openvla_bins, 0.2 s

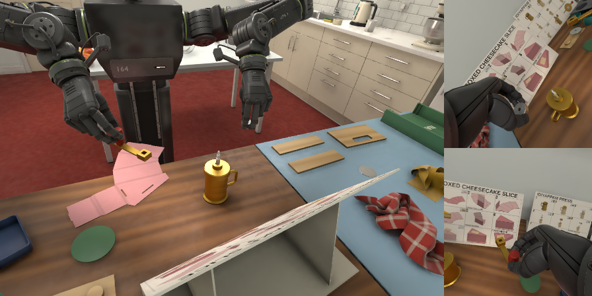R -207 -30 483, 42 67 61, 18 59 -78, 14, tips 12 25 104, 21 52 105, 5 51 105, -8 36 47, -18 35 43. L 58 -62 590, -6 80 60, -14 -60 79, 18, tips 13 -23 104, 20 -53 106, 6 -56 105, -8 -36 47, -18 -35 43. Base. Camera 1316, 7 -80 -59

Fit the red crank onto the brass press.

145 127 132 129 105 111 0 128 128 128 128 128 128 128 128 128 128 128 128 128 128 128 128 128 128 128 128 128 11 128 128 128 128 128 128 128 128 128 128 128 128 128 128 128 128 128 128
